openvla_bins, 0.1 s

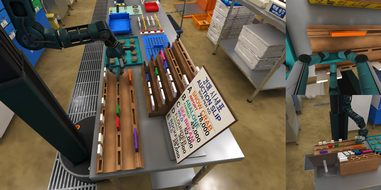R -137 -135 857, 5 80 60, -40 56 -72, 29, tips 0 -22 153, 20 12 152, -20 11 152. Base. Camera 1411, -3 -66 -75

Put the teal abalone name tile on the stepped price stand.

129 129 129 128 128 128 35 128 128 128 128 128 128 128 128 128 128 128 128
